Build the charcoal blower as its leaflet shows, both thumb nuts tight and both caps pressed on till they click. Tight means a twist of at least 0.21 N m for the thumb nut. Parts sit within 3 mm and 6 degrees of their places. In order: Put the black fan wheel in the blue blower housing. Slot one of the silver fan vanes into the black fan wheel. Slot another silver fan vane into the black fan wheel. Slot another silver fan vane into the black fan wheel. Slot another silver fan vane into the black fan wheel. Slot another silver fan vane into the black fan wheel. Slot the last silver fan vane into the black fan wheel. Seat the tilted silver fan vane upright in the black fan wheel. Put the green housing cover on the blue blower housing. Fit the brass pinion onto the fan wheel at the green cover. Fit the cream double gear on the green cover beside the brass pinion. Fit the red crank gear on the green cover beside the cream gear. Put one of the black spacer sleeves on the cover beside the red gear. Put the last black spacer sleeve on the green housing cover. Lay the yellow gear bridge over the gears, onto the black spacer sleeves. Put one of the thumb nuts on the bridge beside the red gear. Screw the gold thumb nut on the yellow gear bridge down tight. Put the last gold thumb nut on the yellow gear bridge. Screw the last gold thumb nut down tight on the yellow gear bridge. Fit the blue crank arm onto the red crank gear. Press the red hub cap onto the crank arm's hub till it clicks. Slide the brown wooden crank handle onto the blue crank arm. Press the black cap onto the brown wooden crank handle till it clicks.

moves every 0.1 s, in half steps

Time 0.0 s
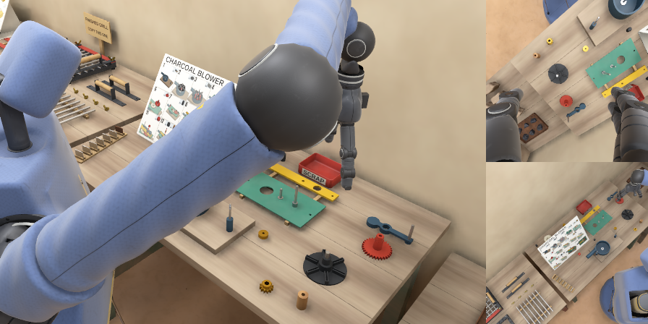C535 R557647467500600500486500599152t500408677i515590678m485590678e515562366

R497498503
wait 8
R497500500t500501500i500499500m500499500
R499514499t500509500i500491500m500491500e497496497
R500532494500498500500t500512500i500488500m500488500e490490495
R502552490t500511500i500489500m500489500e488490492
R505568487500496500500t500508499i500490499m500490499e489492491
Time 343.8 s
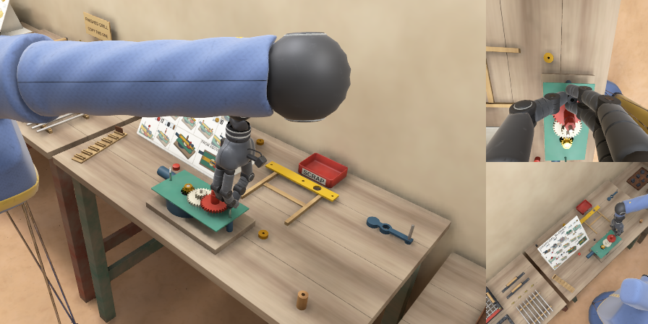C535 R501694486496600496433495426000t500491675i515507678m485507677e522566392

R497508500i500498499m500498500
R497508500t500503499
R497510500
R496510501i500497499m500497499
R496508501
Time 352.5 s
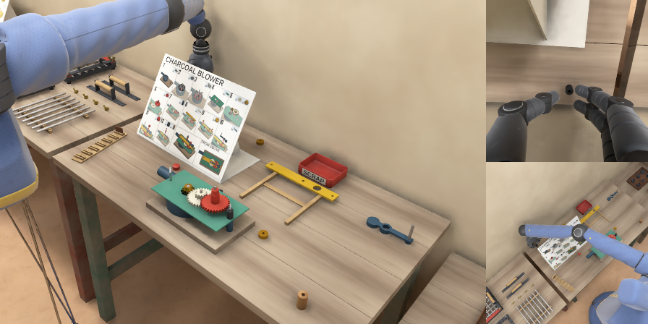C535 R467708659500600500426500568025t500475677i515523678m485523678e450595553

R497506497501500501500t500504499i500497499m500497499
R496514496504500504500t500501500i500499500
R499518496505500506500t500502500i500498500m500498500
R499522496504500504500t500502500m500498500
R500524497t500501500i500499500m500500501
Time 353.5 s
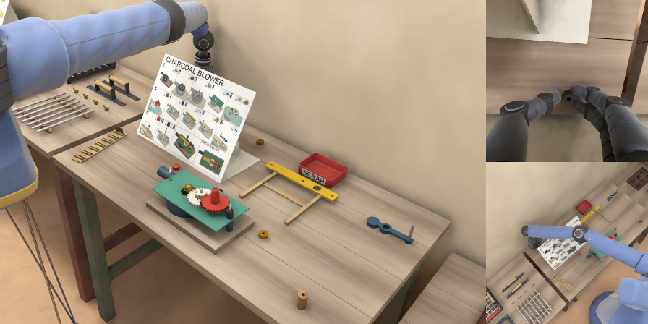C535 R467718659496600503427495568020t500478676i515521678m485521678e450602552

R497500494
hold
hold
hold
Rt500506499i500495500m500496500
hold
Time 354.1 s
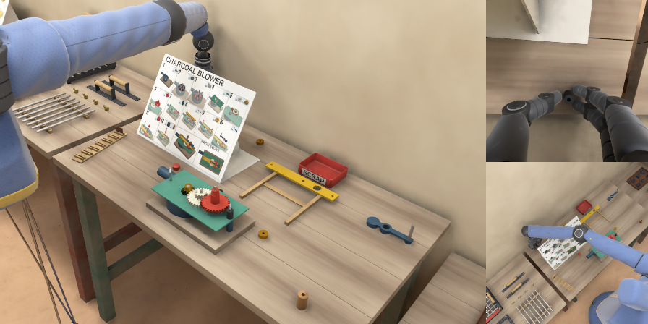C535 R467718659496600503426495568018t500479677i515520678m485520678e451602552

Rt500505500m500496500
Rt500504500i500495500m500496500
Rt500504500i500495500m500496500
Rt500505500i500495500m500496500
Rt500501500i500499500m500499500
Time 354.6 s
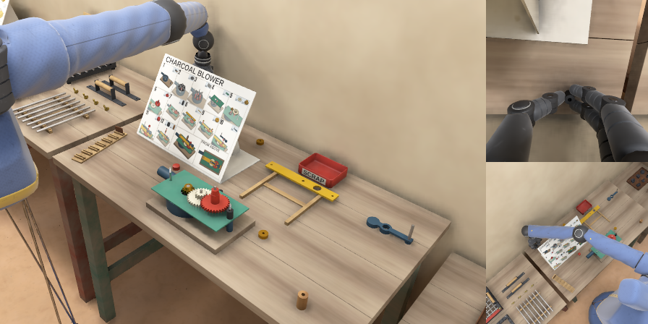C535 R467718659496600503427495568006t500486677i515513679m485515678e451602552

Rt500503499i500498499m500498499
Rt500503498
Rt500505498i500496499m500496499
hold
Rt500504499
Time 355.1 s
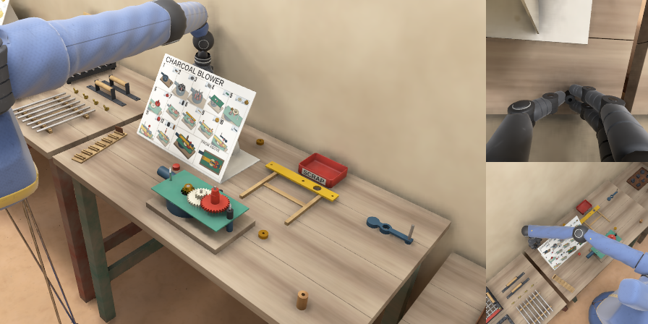C535 R467718659496600503427495568005t500487677i515513678m485515678e451602552

hold
hold
R499496496
R499494496
R499490496
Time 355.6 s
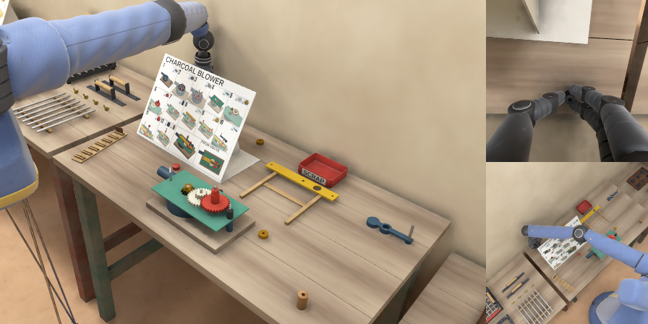C535 R467718659496600503427495568005t500486677i515513678m485515678e451602552

R497486494
R497482494
R499478496
R497478497
R496480496
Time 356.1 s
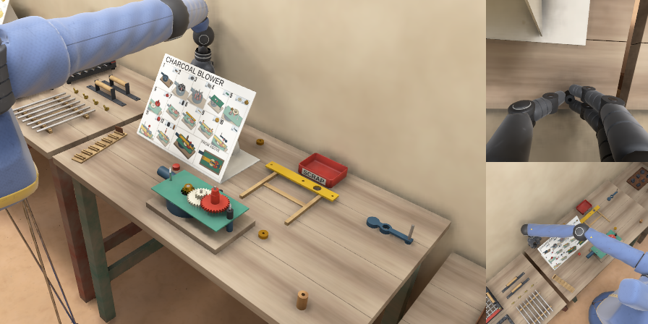C535 R467713659496600503427495568005t500486677i515513678m485515678e453599551

R496486496
R497488497
hold
hold
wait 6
R497498497
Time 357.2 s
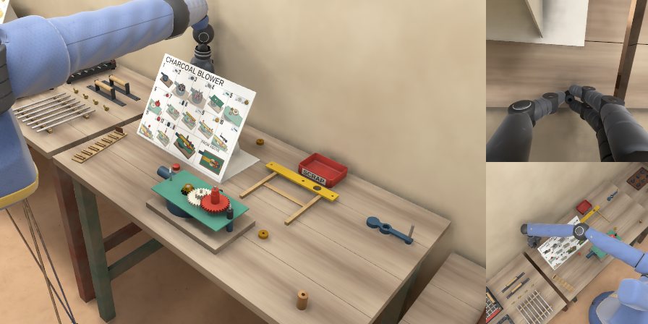C535 R467712659496600503427495568005t500486677i515513678m485515678e453598551

hold
hold
R496494496
R497478494
R500458492
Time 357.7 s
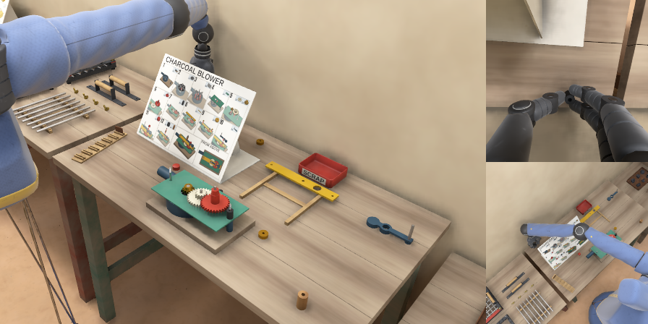C535 R467711659496600503427495568005t500486677i515513678m485515678e454597551

R502434487e519458491
R501420486499500501500e519450491
R503406486e512438495
R503404486e502432496
R505398487499500501500e499420496
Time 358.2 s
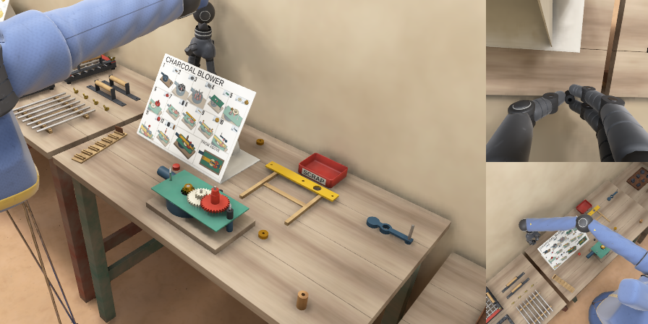C535 R468690657496600503427495568005t500486677i515513678m485515678e461580547

R501406483497498503500e496432496
R505404482e498432491
R508406479499496501500e496426487
R510406478499494501500e495428486
R508404476499492501500
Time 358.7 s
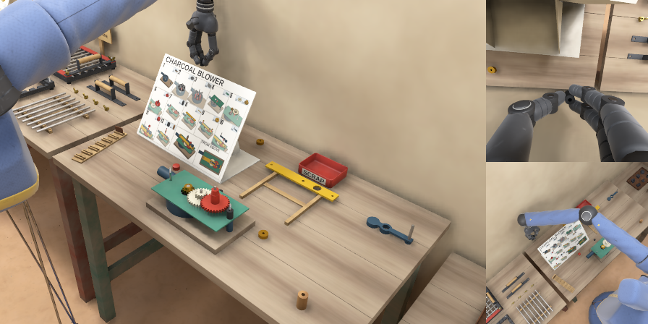C535 R470665652495600502424495565005t500487677i515513678m485515678e464558541

R508406473499492501500
R507414469499492501500e498434477
R506426459499490501500e507430469
R504438445499486501500e522440459
R499458431499478501500
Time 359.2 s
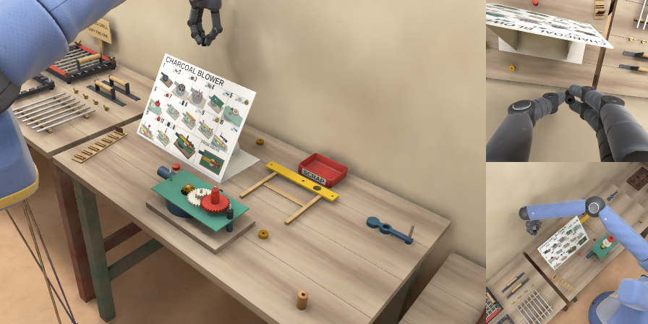C535 R472646645495600502420495559005t500487677i515513678m485515678e468539531

R494474419499470501500
R490486412499466501500
R486494407500464500500
R483500404499464501500
R485498403499466501500e540470434
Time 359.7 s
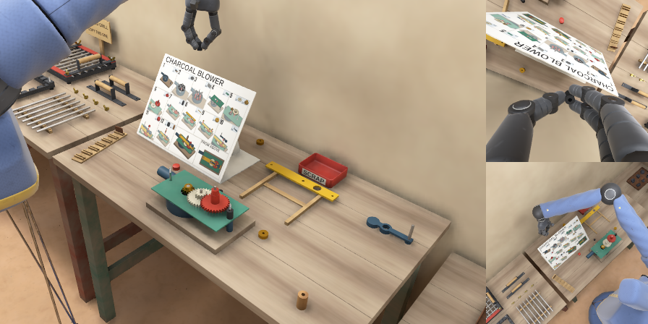C535 R470641620495600500405495531005t500487677i515513678m485515678e482528512

R484498406499466501500
R484496406499466501500
R484496406499466501500e540492437
R486498405497466500500e538494435
R484502406497464500500e533490438
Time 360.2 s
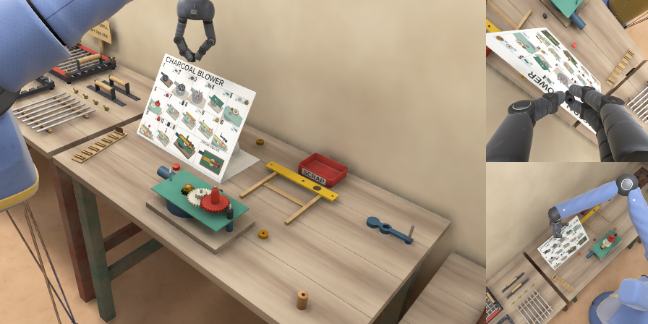C535 R467641597495600499400495504005t500487677i515513678m485515678e493522492

R484506409499464501500e527486440
R484512412499468501500
R484520414499470501500
R484532414499470501500
R487540417497472500500
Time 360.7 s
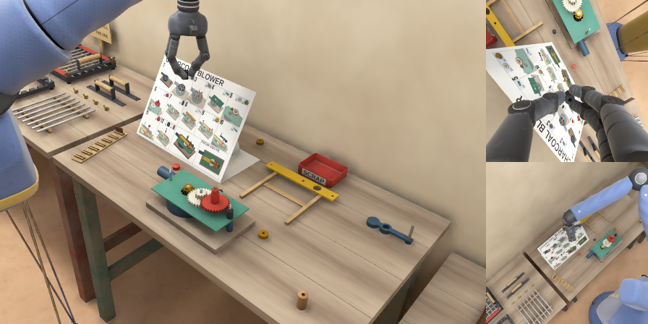C535 R464646571496600497404495471005t500487677i515513678m485515678e500519476

R488546419497474500500e523514460
R487550420499474501500e525516459
R485550421500474500500
R485550419500474500500
R482550421499474501500
